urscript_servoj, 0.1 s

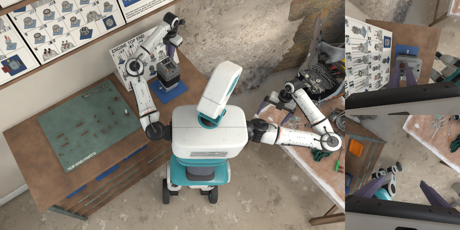R joints 73 109 -56 135 -63 105 -119, 196 -388 179, -18 10 -98, -50 -87 0, 128. L joints 114 22 -96 61 -72 104 0, 555 168 281, 0 0 -100, -64 -77 0, 17. Torso joints 400. Base. Camera -430 190 1465, 45 -2 -89, -1 -100 2
servoj([1.2794, 1.8944, -0.9740, 2.3486, -1.0963, 1.8338, -2.0760]) # right
rq_move(0) # right
servoj([1.9898, 0.3848, -1.6682, 1.0621, -1.2585, 1.8122, -0.0004]) # left
rq_move(222) # left
set_torso([0.400])
set_base([0.000, 0.000, 0.0000])

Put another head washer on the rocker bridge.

servoj([1.9866, 0.3966, -1.6682, 1.0827, -1.2592, 1.8065, 0.0076]) # left
rq_move(255) # left
set_base([0.000, 0.000, 0.0002])
